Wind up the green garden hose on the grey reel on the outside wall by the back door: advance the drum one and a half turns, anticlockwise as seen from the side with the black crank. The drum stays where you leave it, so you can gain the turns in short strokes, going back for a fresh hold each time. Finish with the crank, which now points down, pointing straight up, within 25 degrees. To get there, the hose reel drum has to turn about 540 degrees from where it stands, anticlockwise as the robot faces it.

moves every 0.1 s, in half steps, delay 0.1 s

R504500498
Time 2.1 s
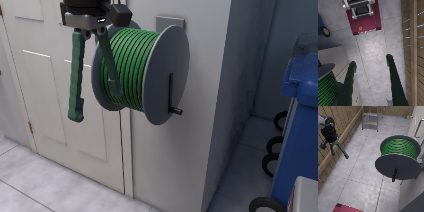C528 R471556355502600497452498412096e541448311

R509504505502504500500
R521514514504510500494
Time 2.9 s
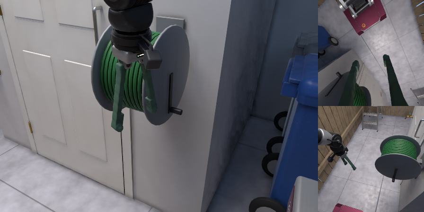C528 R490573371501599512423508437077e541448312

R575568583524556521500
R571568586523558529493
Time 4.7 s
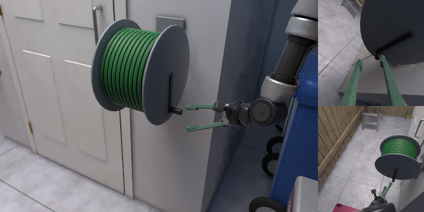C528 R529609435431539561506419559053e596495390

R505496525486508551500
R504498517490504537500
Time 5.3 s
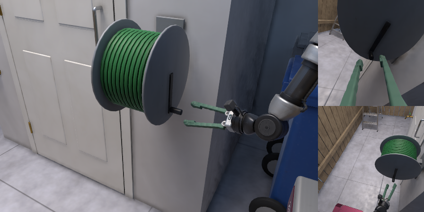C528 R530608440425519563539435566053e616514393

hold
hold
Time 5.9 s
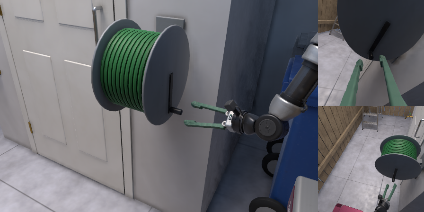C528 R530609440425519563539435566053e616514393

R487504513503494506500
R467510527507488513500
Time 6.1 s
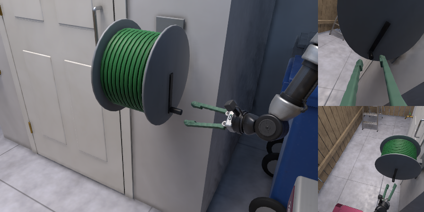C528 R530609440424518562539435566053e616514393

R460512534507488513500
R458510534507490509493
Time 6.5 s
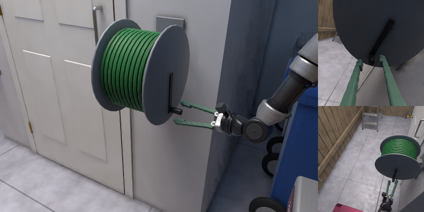C528 R520612448418509556538435566049e613524396

R489498509
hold
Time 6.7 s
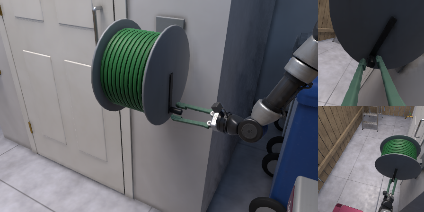C528 R518612449418508556538435566021e611526396

hold
hold
R502500498500500500495
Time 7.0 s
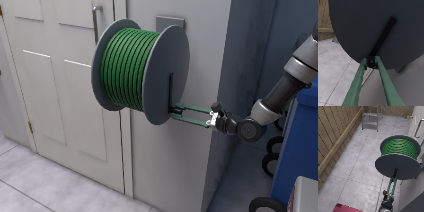C528 R518612449418508556538435566021e611526396

hold
hold
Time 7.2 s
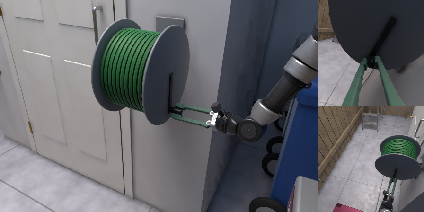C528 R518612449418508556538435566021e611526396

R509498513509500495500
R519496530519500488500
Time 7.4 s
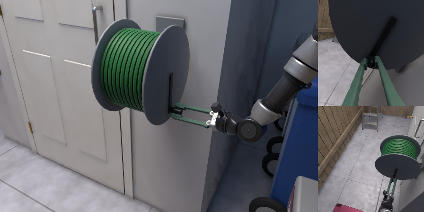C528 R518612450418508556538434565021e611526396

R531488552532500481500
R539478567543502477500
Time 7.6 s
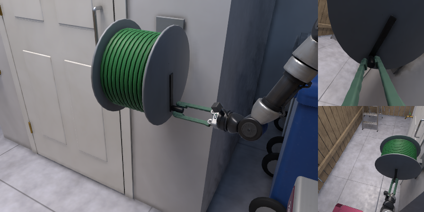C528 R520611454418507557534426559021e611526397

R544458575553502472500
R542438575558502468500
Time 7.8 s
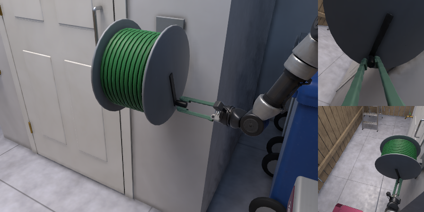C528 R525608462419505558526414544021e610525397

R535420564560502466500
R527406549560500468500
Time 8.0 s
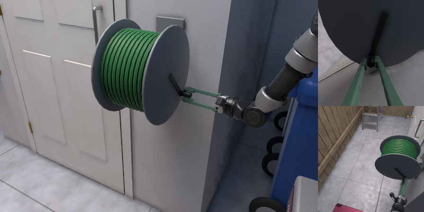C528 R529601470419502559513403522021e609522396

R519394530560500468500
R512384517562500469500
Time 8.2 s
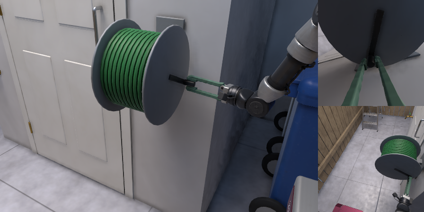C528 R532590475419499559501400499022e608516396

R500384496562500469500
R490390479562500467500
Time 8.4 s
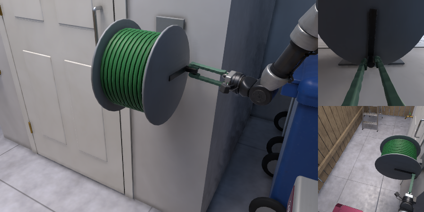C528 R533577477419495558488404476021e607508394

R480398460562498467500
R474406445562498467500
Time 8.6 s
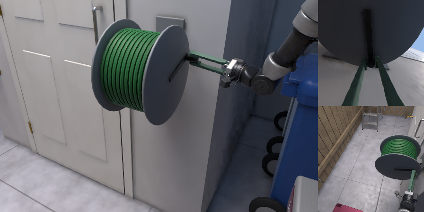C528 R531565474418493557475415454021e605500391

R465420432560498468500
R461434419560500466500
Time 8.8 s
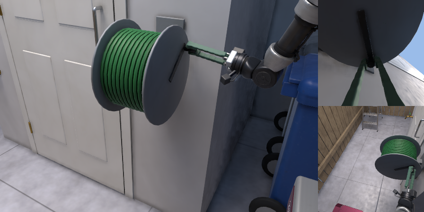C528 R528556467417490555466432436021e602491388

R456452411562498467500
R454474404562498467506
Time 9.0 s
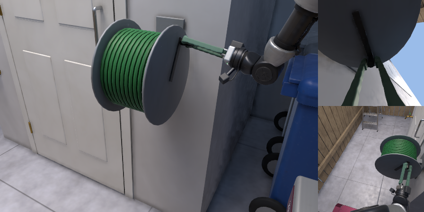C528 R523549458416489553457454422021e598484384

R452498406560498466504
R450516404560498466500
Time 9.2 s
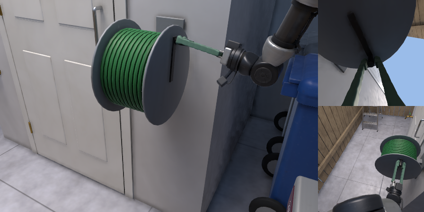C528 R517547448414488550453480414022e594480382

R452538410558498466500
R453556416560498466500
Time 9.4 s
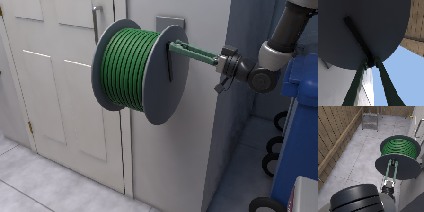C528 R512549437413488547452507413022e589479381

R460572427560498466500
R463586438558498466506e420572535
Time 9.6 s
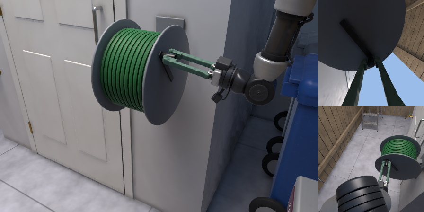C528 R507556428411489544455533417021e583482383

R473586457554500470504
R483578474547500473500
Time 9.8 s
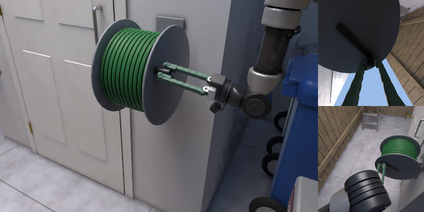C528 R503566422410490541461556427021e576488387

R489562487535498478500
R494548495522498486514
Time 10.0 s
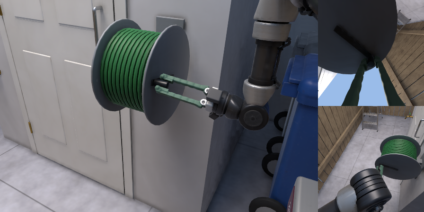C528 R502574420409492540466571438021e571495390

R496528500496500500504
R498510502468502513512
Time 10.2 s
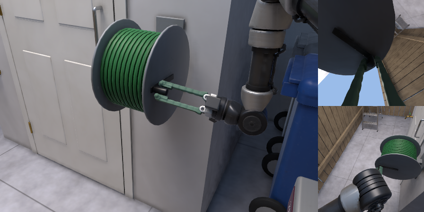C528 R501578419408493539469575442030e569499391

R504502500443504526500
R504500500424504534500
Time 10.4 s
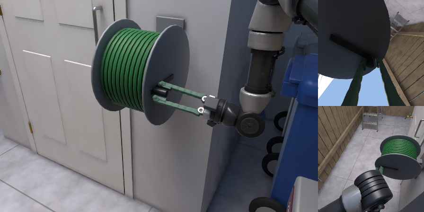C528 R501578420409493541463563431034e570500392

R504500500417502537500
R504498498415502539500
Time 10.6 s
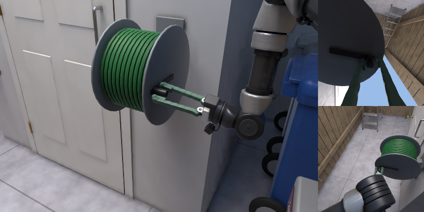C528 R501578420411493545456533417035e574501393

R504500498415500537500
R504500498415498537500
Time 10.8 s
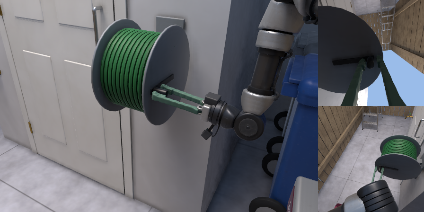C528 R502578421412495548452499412035e579501393

R504500500415496537500
R502500500419496537490
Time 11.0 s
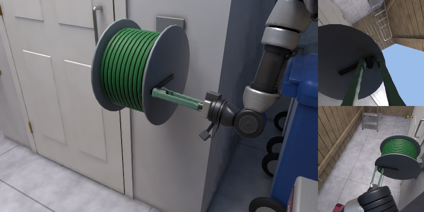C528 R502578421412498548456464418035e584500393

R502500498436496531500
R502502498455496521483
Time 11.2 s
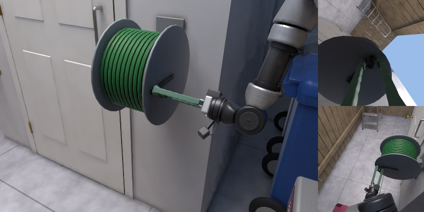C528 R502578422412500547464436432030e589499393

R502514498485496506500
R504532500511498493500
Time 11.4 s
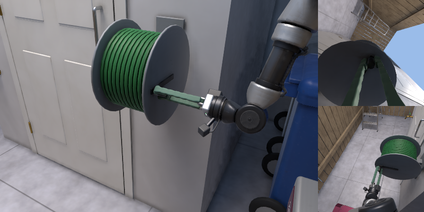C528 R502579422411500546469426441021e592500393

R509558509530500481500
R516574520543500475495
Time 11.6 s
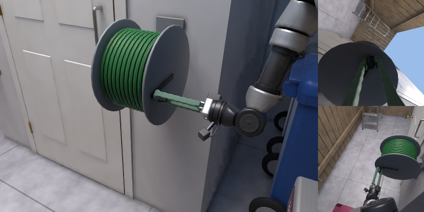C528 R502583422411501546466432435021e592502394

R524586537554500470500
R534590554560502466500
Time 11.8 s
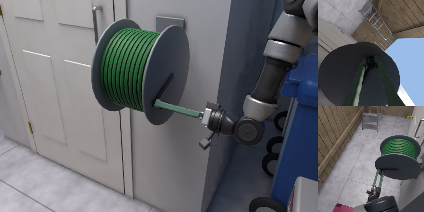C528 R503592424411502545461448424021e589509396

R542576571562502467500
R549558582562504465500
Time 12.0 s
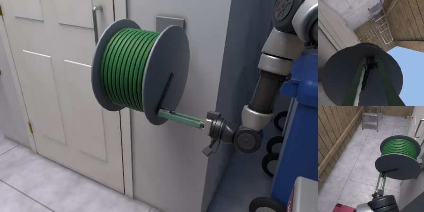C528 R507602430411502545456472414021e586517398

R554534591564504465500
R556512593562504467500
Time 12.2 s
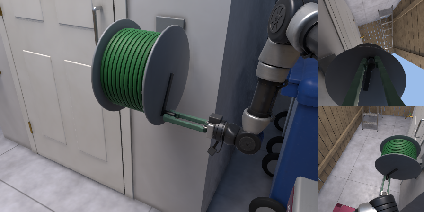C528 R511608439411503546454500411021e584523400

R558490593562504467500
R558472593564504467500
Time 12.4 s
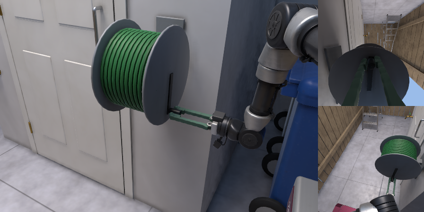C528 R517610448412504547456526414021e584526400

R557450589564502467500
R552434578564502467500
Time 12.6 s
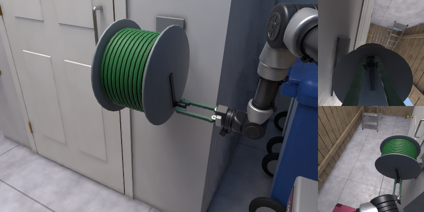C528 R522607458412504548461551424021e584526400

R545416567566502467500
R536404552566502467500
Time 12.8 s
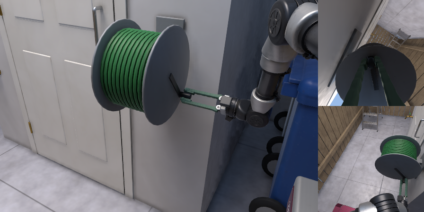C528 R527601466413504549469572438021e584523400

R528390535564502467500
R518384518564500465500
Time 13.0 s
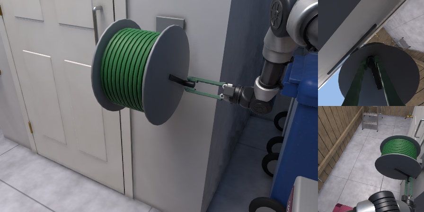C528 R530591472414504550480589458021e583518399

R506384497564500467500
R496384481564500467506
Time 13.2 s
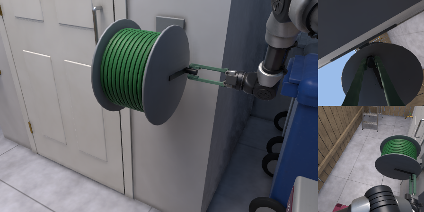C528 R531580474414504551493598481021e582509396

R484392462562498469504
R475400449564498467506
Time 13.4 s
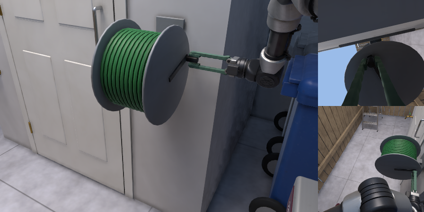C528 R530568472415503552505600504022e578499392

R467416436564498465504
R462432427562498469500
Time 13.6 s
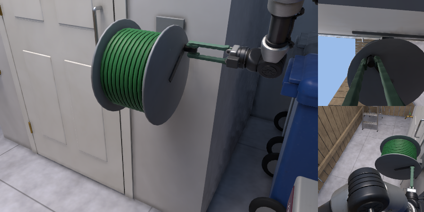C528 R527559466415501552518594528021e574489387

R460454423556498470500
R462472427549498475500
